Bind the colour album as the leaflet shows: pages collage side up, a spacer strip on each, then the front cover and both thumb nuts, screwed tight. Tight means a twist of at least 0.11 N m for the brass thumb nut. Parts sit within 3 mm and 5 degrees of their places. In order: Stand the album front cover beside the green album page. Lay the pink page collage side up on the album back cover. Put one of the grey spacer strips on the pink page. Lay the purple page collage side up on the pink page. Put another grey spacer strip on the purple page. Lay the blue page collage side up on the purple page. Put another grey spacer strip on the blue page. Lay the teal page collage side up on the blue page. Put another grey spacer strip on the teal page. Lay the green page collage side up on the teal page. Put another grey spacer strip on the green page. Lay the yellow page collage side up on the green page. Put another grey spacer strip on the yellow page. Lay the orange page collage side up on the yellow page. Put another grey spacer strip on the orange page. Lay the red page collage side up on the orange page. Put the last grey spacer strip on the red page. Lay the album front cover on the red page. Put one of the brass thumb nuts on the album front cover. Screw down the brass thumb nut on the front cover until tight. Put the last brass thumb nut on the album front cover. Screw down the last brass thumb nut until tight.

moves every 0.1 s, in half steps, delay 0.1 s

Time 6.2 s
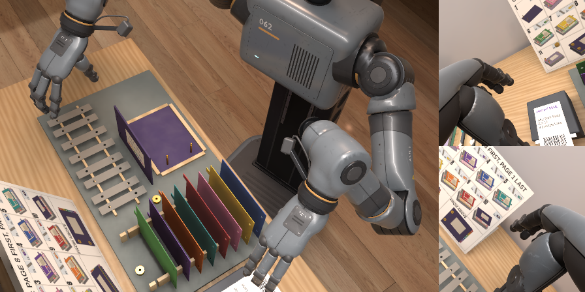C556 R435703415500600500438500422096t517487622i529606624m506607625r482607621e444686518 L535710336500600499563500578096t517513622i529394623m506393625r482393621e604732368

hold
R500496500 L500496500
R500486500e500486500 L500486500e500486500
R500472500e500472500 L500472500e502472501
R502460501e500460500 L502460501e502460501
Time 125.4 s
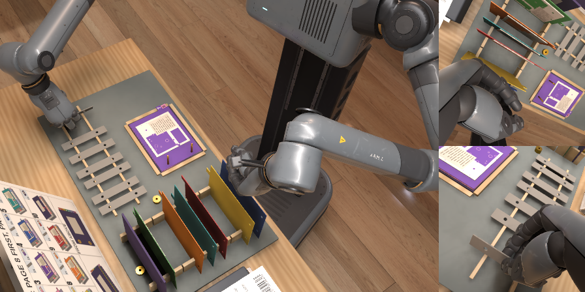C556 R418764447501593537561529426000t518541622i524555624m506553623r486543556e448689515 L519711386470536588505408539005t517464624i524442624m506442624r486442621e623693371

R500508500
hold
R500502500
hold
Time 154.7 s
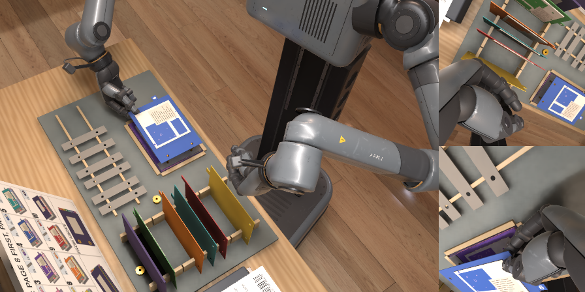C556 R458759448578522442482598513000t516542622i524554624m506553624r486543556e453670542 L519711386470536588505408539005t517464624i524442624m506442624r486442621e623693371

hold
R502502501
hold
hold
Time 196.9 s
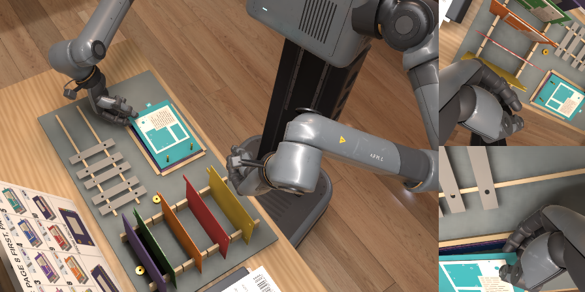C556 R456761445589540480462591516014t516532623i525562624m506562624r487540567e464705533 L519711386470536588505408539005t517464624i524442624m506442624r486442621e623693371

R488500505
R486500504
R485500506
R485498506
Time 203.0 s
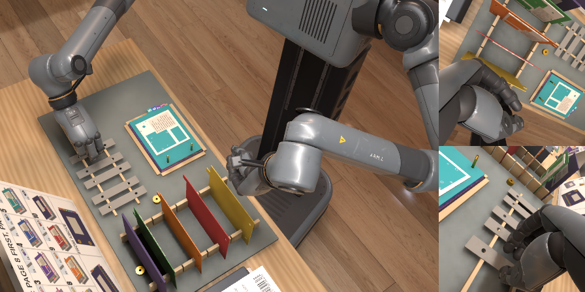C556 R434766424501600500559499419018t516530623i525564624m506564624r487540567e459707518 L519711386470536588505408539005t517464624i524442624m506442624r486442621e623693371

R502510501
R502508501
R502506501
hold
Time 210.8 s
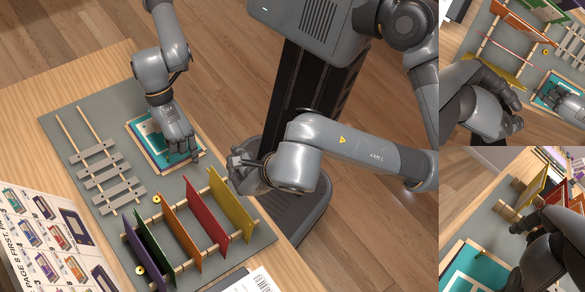C556 R489757423500600500555500417065t517492623i529602625m506544575r487540567e470713530 L519711386470536588505408539005t517464624i524442624m506442624r486442621e623693371

R459494500t500512494i499488498
R439492498t500510488i499489493
R426490497t500511487i499488486
R420488499t500511490i499489486
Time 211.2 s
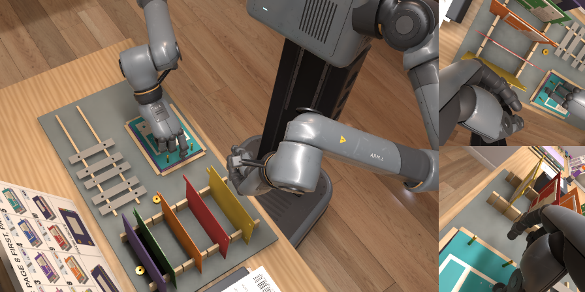C556 R481756423500600500555500417040t517508617i527587622m506544575r487540567e467710530 L519711386470536588505408539005t517464624i524442624m506442624r486442621e623693371

R419488500500498500500t500510495i499490491
R423492502t500501499i500500499
R426500504t501503499i500496499m500500498r500500498
R431510504t500503500i500496500m500500499r500500501
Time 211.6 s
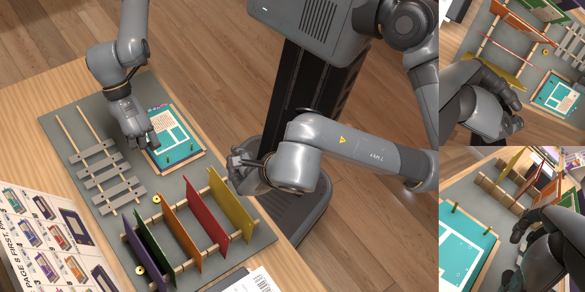C556 R464754423500600500556499417023t517520608i526575609m506544575r487540567e462706529 L519711386470536588505408539005t517464624i524442624m506442624r486442621e623693371

R434516504t500501500i500498499r500500501
R435520502t500499500i500499500m500500501
R436522503i500499500
R438520504t500502499i500496499m500500499r500500498
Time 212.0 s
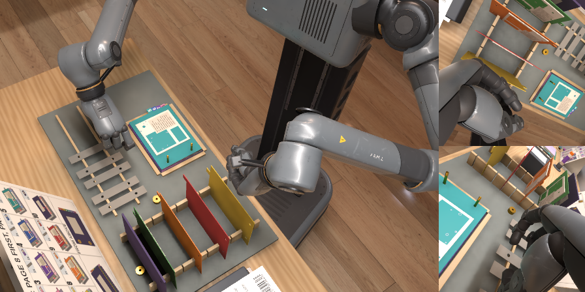C556 R448758424501600500556499417021t517521608i526572609m506544574r487540567e459704525 L519711386470536588505408539005t517464624i524442624m506442624r486442621e623693371

R443520502t500502500i500499500m500500501r500500499
R447520500t500502500i500498500m500500499
R461520501i500501501m500500501r500500501
R476520502
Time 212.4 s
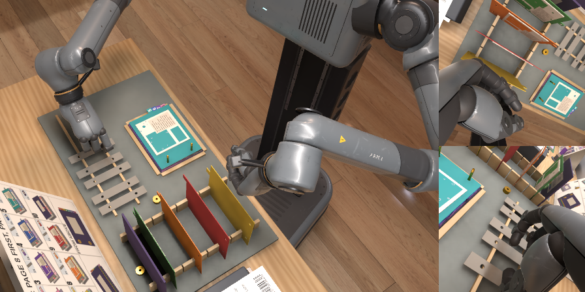C556 R435762424501600500556499417018t518522607i526569609m506544574r487540566e458704520 L519711386470536588505408539005t517464624i524442624m506442624r486442621e623693371

R490516501i500501500
R497510501
R500504500
R500502500
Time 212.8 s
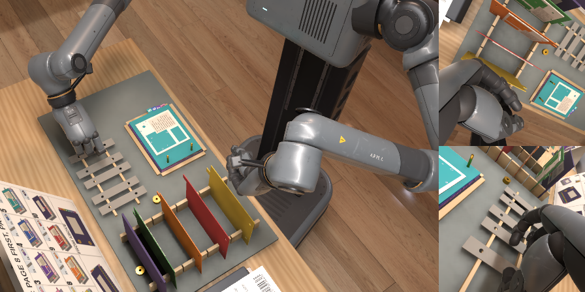C556 R433765424501600500556499417018t518523607i526570609m506544575r487540567e458705519 L519711386470536588505408539005t517464624i524442624m506442624r486442621e623693371

hold
hold
R500502500t500501500i500498500
R500506500t500505500i500495500
R498512499500498500500
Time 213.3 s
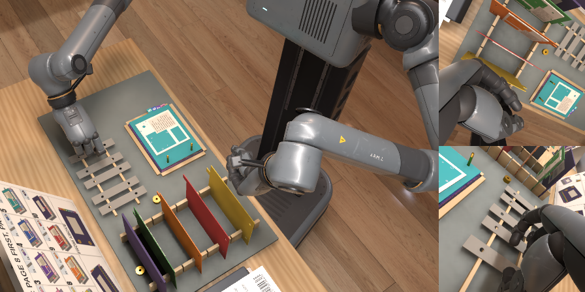C556 R433766424500600500556500417015t518524607i526568609m506544575r487540567e458705519 L519711386470536588505408539005t517464624i524442624m506442624r486442621e623693371

R498516499i500495500
R498518499500498500500i500496500
R498516499t500501500
R501512498t500502500
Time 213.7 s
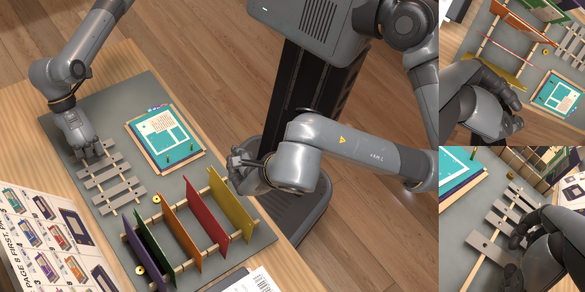C556 R433769424501600500557500418009t518528607i525563609m506544575r487540567e459706518 L519711386470536588505408539005t517464624i524442624m506442624r486442621e623693371

R500508500t500499500i500499500
R500506500t500502499i500496498m500500498r500500499
R500506500t500499500i500499500m500500499r500501500
R500506500t500503499i500498499r500500499
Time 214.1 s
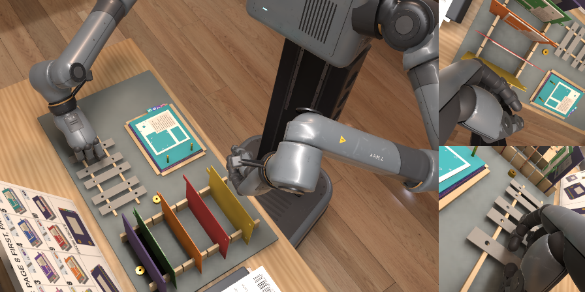C556 R433771424501600500557500418006t518529607i525560608m506544574r487540566e459707517 L519711386470536588505408539005t517464624i524442624m506442624r486442621e623693371

R500504500t499501501i500502501m500500501r500500501
Rt499501500
Rt499501501i500503502
hold
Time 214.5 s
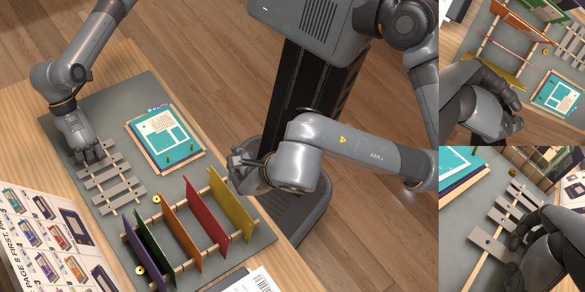C556 R433771424500600500557499418005t517530607i525561608m506544575r487540567e459707517 L519711386470536588505408539005t517464624i524442624m506442624r486442621e623693371

hold
Rt500499501i499496501
hold
Ri500495500
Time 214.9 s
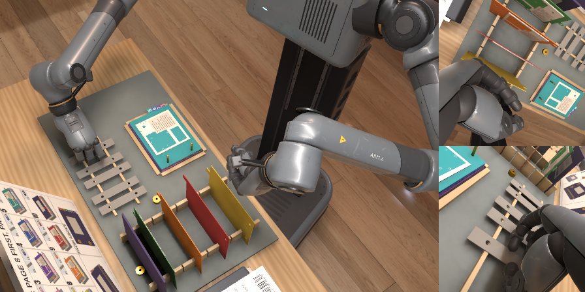C556 R433771424500600500557499418005t517530608i525560609m506544575r487540567e459707517 L519711386470536588505408539005t517464624i524442624m506442624r486442621e623693371

Ri500495500
Ri500495500
Ri499495500
Rt500502499i500501500
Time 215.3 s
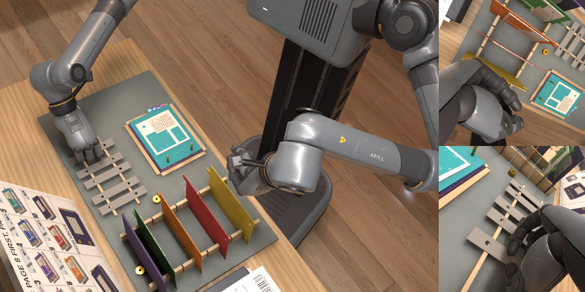C556 R433771424500600500557499418002t517530608i524553608m506544575r487540567e459707517 L519711386470536588505408539005t517464624i524442624m506442624r486442621e623693371

Rt501504499i500499499m500500499r500500499
Rt501505499i500499499m500500497r500500497
Rt501503499i500500499
R502500501t500498501i501507501m500500499r500500499
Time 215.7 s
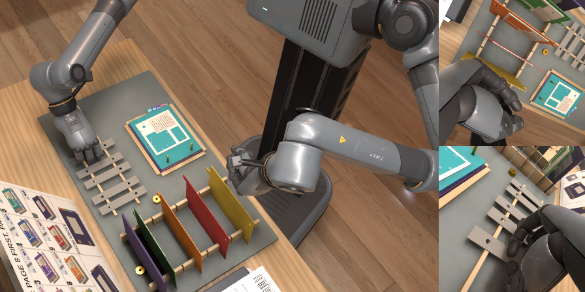C556 R433771424500600500557500418000t517533607i524552607m506544573r487540565e459707517 L519711386470536588505408539005t517464624i524442624m506442624r486442621e623693371

R502496501t500493501i501514502m500500502r500500502
Rt499491502i501514502m500500503
R498498499t500494501i501510501
R498502499t500497500i500504500
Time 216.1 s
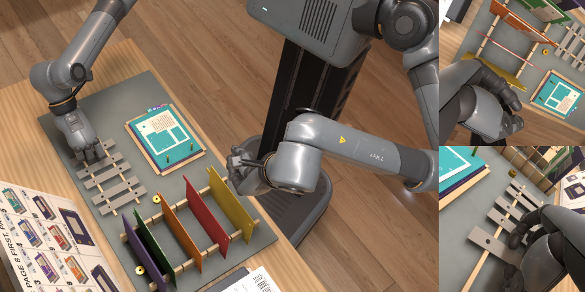C556 R433771424500600500557500418012t517526608i526566609m506544574r487540566e459707517 L519711386470536588505408539005t517464624i524442624m506442624r486442621e623693371

R500504500
R500504500
hold
hold
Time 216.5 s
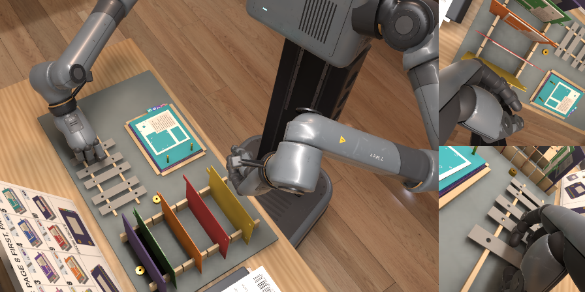C556 R433772424500600500557500418015t517524608i526568609m506544575r487540566e459707517 L519711386470536588505408539005t517464624i524442624m506442624r486442621e623693371

hold
Rt500505500i499495500
hold
R500500500i499495500
Ri499495500
Rt500501500i499495500
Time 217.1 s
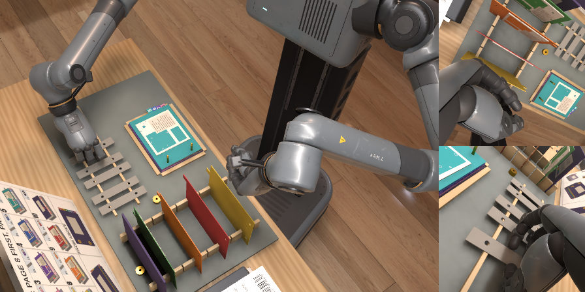C556 R433772424500600500557500418008t517529608i525563609m506544575r487540566e459707517 L519711386470536588505408539005t517464624i524442624m506442624r486442621e623693371

Rt500499499i500498499
R500502500t501502498i500498498m500500498r500500498
Rt501504498i500496498m500500497r500500497
Rt501505499m500500497
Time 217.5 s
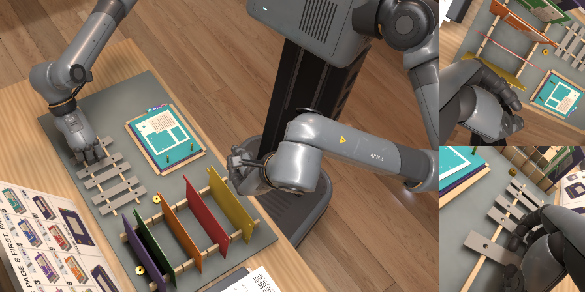C556 R433772424500600500557500418008t517528607i525561608m506544574r487540565e459707517 L519711386470536588505408539005t517464624i524442624m506442624r486442621e623693371

Rt501506498i500495498m500500497r500500497
Ri500494498m500500497
Rt501507497m500500497r500501498
hold
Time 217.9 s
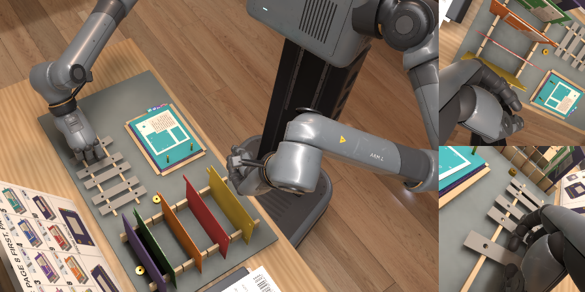C556 R433772424500600500557500418007t517528608i525561609m506544570r487540562e459707517 L519711386470536588505408539005t517464624i524442624m506442624r486442621e623693371

Rt501508497i499493497m500500498r500501498
hold
Rt502510496i499491496m500500498r500500498
R500500500
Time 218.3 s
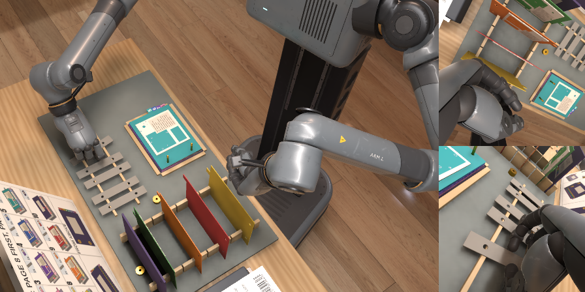C556 R433772424500600500557499418007t516529608i525561609m506544568r487542560e459707517 L519711386470536588505408539005t517464624i524442624m506442624r486442621e623693371

Rt502511496i499490495m500501498r500501498
R499498502
hold
R500496500t503512495m500500498r500500499
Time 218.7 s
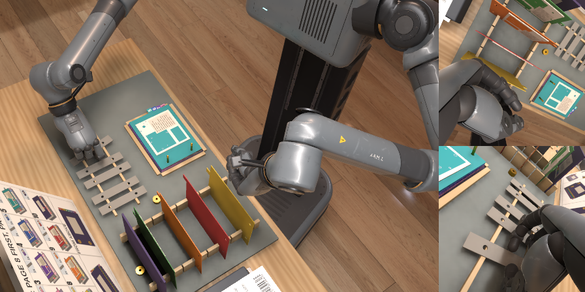C556 R433771424500600500557500418007t516529608i525560609m506545565r486543558e459707517 L519711386470536588505408539005t517464624i524442624m506442624r486442621e623693371

R500494500
R500490500
R501490498
R501490498
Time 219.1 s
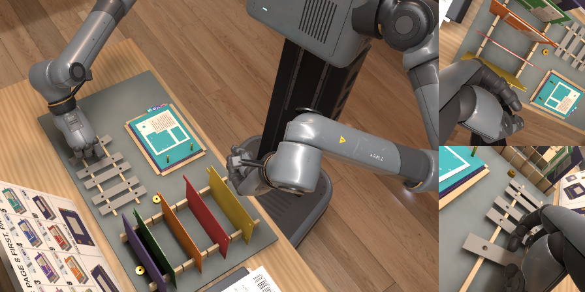C556 R433770424500600500557500418007t516529608i525561609m506545564r486542557e459706517 L519711386470536588505408539005t517464624i524442624m506442624r486442621e623693371

R500490500
R502492501
R502494501
hold
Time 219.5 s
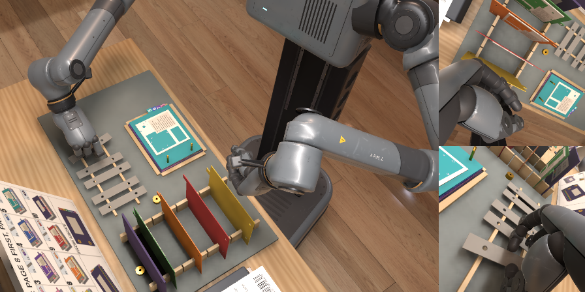C556 R433768424500600500557500418007t516529608i525561609m506545564r486542557e458706518 L519711386470536588505408539005t517464624i524442624m506442624r486442621e623693371

hold
hold
R500498500
R502494501
R502486501
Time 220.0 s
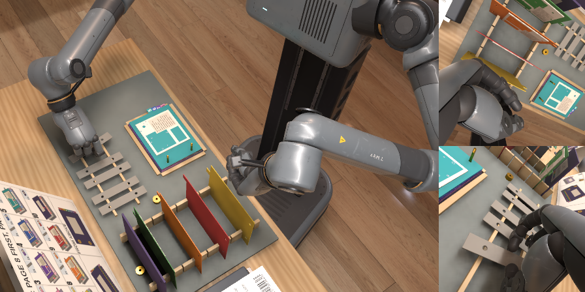C556 R433767424500600500557500418007t516529608i525561609m506545564r486542557e458706518 L519711386470536588505408539005t517464624i524442624m506442624r486442621e623693371

R505480503
R510470506
R518464508
R533466507
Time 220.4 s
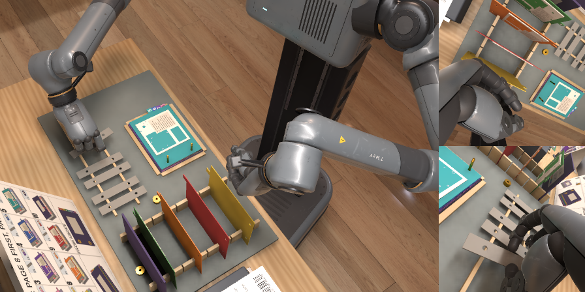C556 R434762425500600500557500418007t516529608i525560609m506545564r486542557e458705520 L519711386470536588505408539005t517464624i524442624m506442624r486442621e623693371

R548472504500504500500
R568484497499508497500
R582494493499508497500
R590498491499508497500
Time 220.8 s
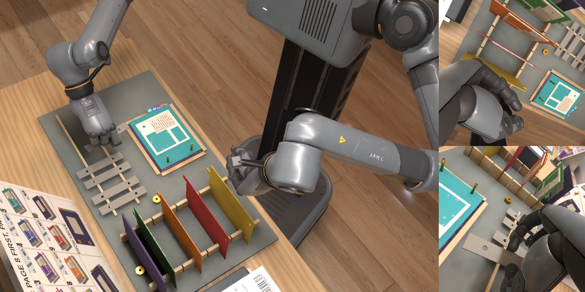C556 R449757425501600499554499416007t516529608i525560609m506545564r486542557e461705527 L519711386470536588505408539005t517464624i524442624m506442624r486442621e623693371

R591498489499510497500
R594500489499510497500
R594504489498508499500t504511495i499489494
R591504489498508499500
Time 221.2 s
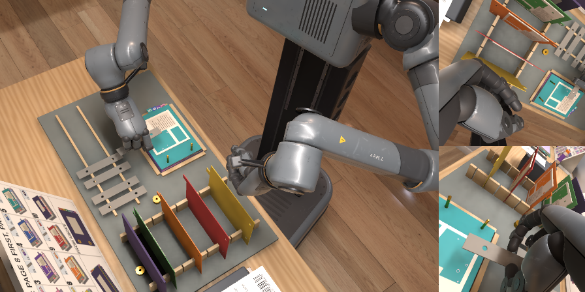C556 R467757423502600499548498412007t516529608i525560609m506545564r486542557e464707530 L519711386470536588505408539005t517464624i524442624m506442624r486442621e623693371

R587502489499508497500
R575504494501508498500
R561508498500506500500
R540512502
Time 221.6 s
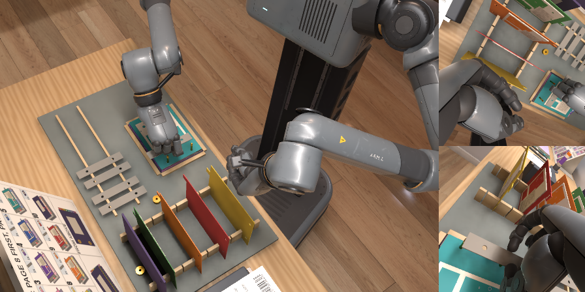C556 R485759421503600499542498409007t517529608i525560609m506545564r486542557e471714531 L519711386470536588505408539005t517464624i524442624m506442624r486442621e623693371

R525514505
R510512506
R504508505
hold
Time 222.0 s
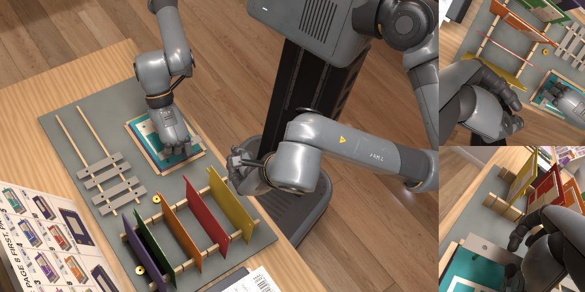C556 R489761422503600498542497409007t517529608i525560609m506545564r486542557e473715532 L519711386470536588505408539005t517464624i524442624m506442624r486442621e623693371

R500502500
hold
hold
R500502500
R498504499501500498500
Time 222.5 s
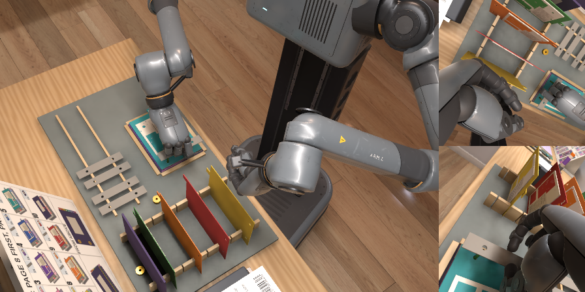C556 R489761422503600498542497409007t517529608i525560609m506545564r486542557e473715532 L519711386470536588505408539005t517464624i524442624m506442624r486442621e623693371

R498506499
R498506499501498498500
hold
hold
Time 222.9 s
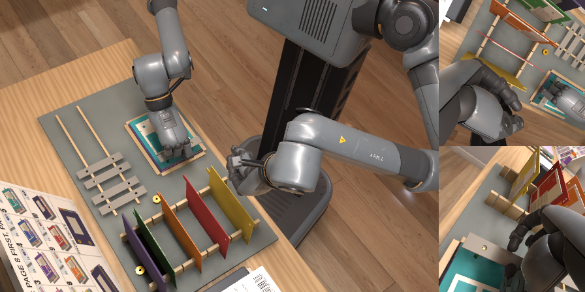C556 R488762422504600499543497410007t517529608i525560609m506545564r486542557e473715531 L519711386470536588505408539005t517464624i524442624m506442624r486442621e623693371

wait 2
R499502502
R499506502
R499508502
R499508502
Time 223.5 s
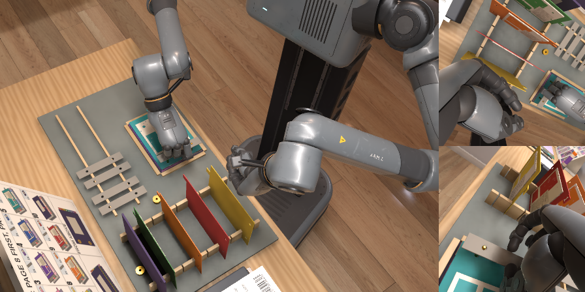C556 R488763422504600499543497410007t517529608i525560609m506545564r486542557e473715531 L519711386470536588505408539005t517464624i524442624m506442624r486442621e623693371

R500506500
R500506500
R500504500
hold
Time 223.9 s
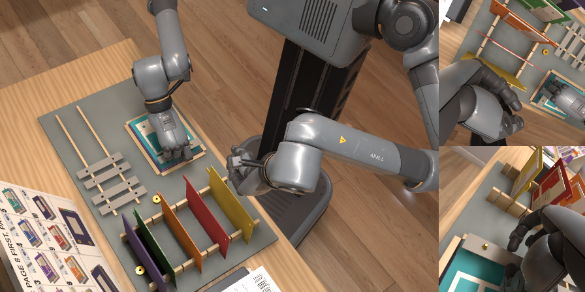C556 R488764422504600499543498410007t517529608i525561609m506545564r486542557e473715531 L519711386470536588505408539005t517464624i524442624m506442624r486442621e623693371

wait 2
Rt502506498i500494497
Rt500501500i500499500
Rt500499500i500501500
Rt500498500i500502500
Rt500497500i500503500
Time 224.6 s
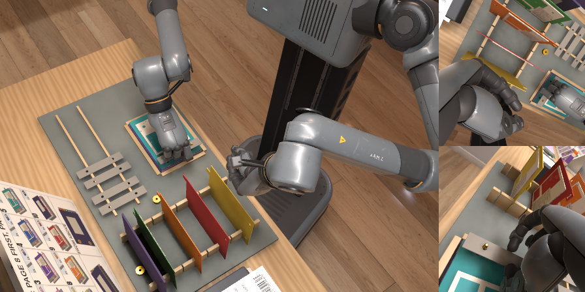C556 R488765422504600499543498410008t517528608i525561610m506545564r486542557e473715531 L519711386470536588505408539005t517464624i524442624m506442624r486442621e623693371

Rt500494500i501508500m500499504r500499503
Rm500499507r500499505
Rt500497500m500499507r500499505
Rm500500506r500499505
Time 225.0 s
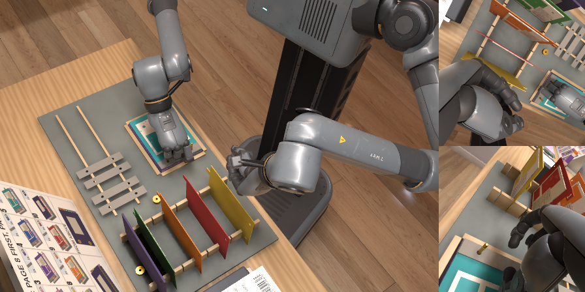C556 R488765422504600499543498410017t517523608i526569610m506544569r487541561e473715531 L519711386470536588505408539005t517464624i524442624m506442624r486442621e623693371

Rm500500504r500499505
Rm500500503
hold
hold
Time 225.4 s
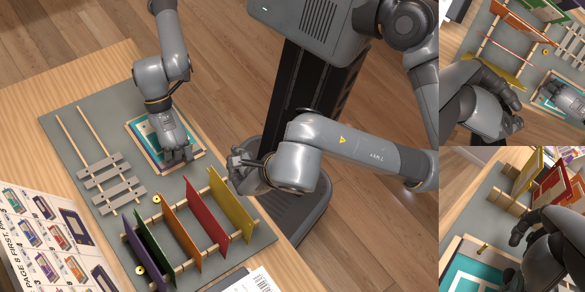C556 R488765422504600499543498410017t517522608i526569610m506543574r487540566e473715531 L519711386470536588505408539005t517464624i524442624m506442624r486442621e623693371

hold
R502494501
R502488501e503502502
R500478500
R499472502
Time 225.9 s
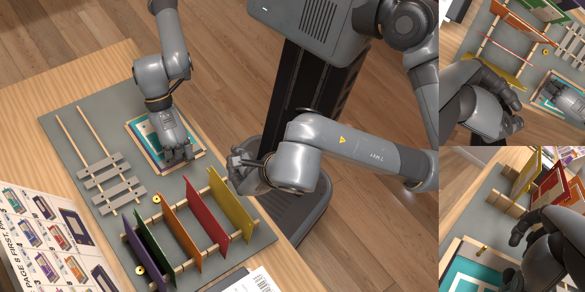C556 R489763422504600499543497410017t517522608i526569610m506543574r487540566e473715531 L519711386470536588505408539005t517464624i524442624m506442624r486442621e623693371

R499468502
R502468501
R500474500
R500484500
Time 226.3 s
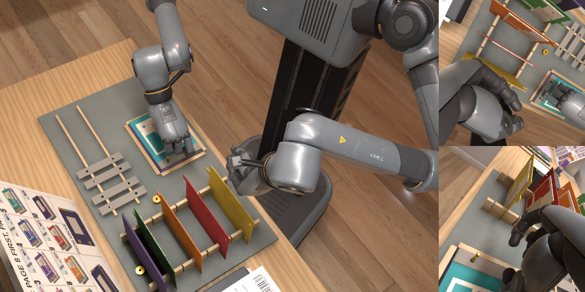C556 R488756422504600499543497410017t517522608i526569610m506543574r487540566e472714532 L519711386470536588505408539005t517464624i524442624m506442624r486442621e623693371

R500492500
hold
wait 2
Ri500502501m500500501
Rt500495507i501509509m500502511
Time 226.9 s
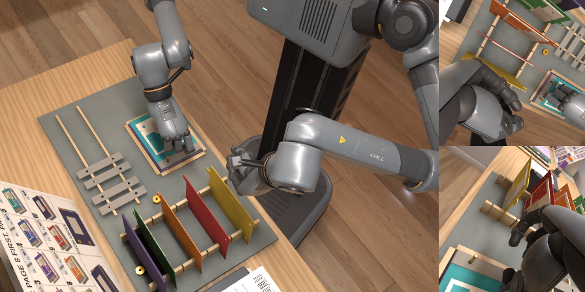C556 R488755422504600499543498410018t517522608i526570610m506543575r487540566e471714531 L519711386470536588505408539005t517464624i524442624m506442624r486442621e623693371

Rt500482514i502522515m500511531
Rt500473514i502528512m500538546
Rt501473506i502522504m500559535
Rm500544516
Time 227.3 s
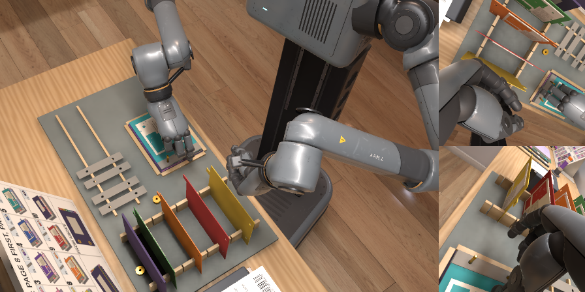C556 R488755422504600499543498410078t517496624i529601625m506579623r487540566e471714531 L519711386470536588505408539005t517464624i524442624m506442624r486442621e623693371

Rt500491498i501506498m500526501
Rm500511499
hold
hold
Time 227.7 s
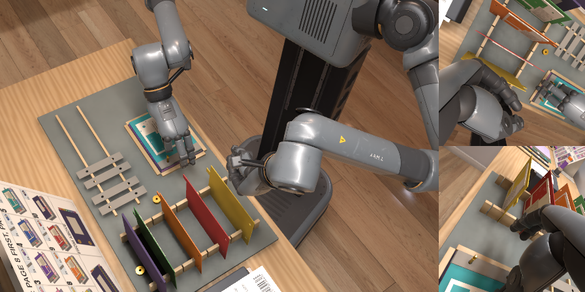C556 R488755422504600499543497410096t517487622i529606623m506607625r487540566e471714531 L519711386470536588505408539005t517464624i524442624m506442624r486442621e623693371

R497498498499504497500t500505502i499490502m500493500
R492496493498508492500t500511502i498484502m500488500
R487494486494514485500t500511502i499485501m500488500
R481490480494520483500t500510500i499489500m500488500
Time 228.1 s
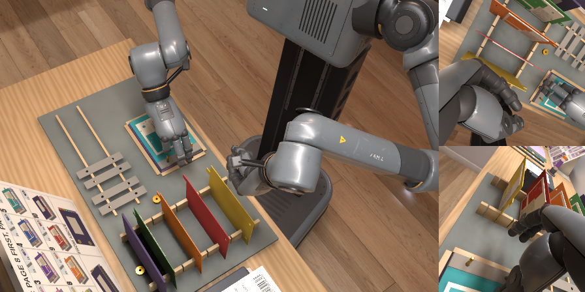C556 R487754420510599497537493408081t517496624i528591625m506596624r487540566e472714532 L519711386470536588505408539005t517464624i524442624m506442624r486442621e623693371

R480490479493522480500t500511500i499490500m500488500
R480488479491524479500t500510500i499489500m500488500
R480488479490526476500t500511500i499489500m500488500
R479488481490526476500t500510500i499488500m500488500
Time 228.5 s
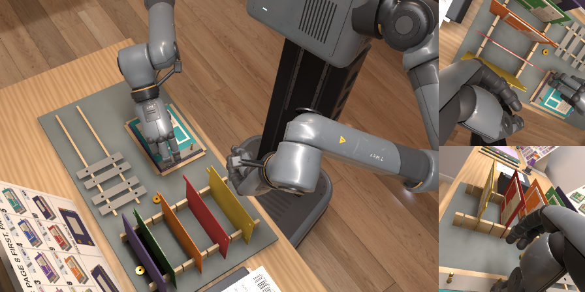C556 R484751416522597489521484404057t517507624i527580625m506583625r487540566e475716532 L519711386470536588505408539005t517464624i524442624m506442624r486442621e623693371

R479490481492524477500t500510500i499487500m500488500
R481490477492524477500t500510500i499487500m500488500
R479490477491524479500t500510500i499493500m500488500
R480490479491524479500t500511500i499494500m500495500
